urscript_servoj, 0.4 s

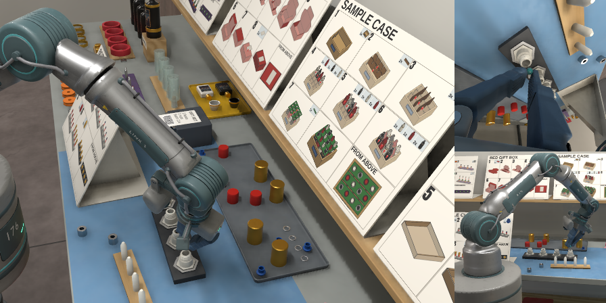R joints 19 51 80 20 68 -92, 607 -113 82, -17 40 -90, -86 39 33, 8. Torso joints 167. Base. Camera 713 -993 881, -2 84 -54, 100 4 2
servoj([0.3309, 0.8815, 1.3925, 0.3536, 1.1953, -1.6059])
rq_move(231)
set_torso([0.167])
set_base([0.000, 0.000, 0.0000])

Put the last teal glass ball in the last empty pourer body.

servoj([0.3281, 0.8879, 1.3922, 0.3501, 1.1885, -1.6059])
rq_move(238)
set_base([0.000, 0.000, -0.0001])
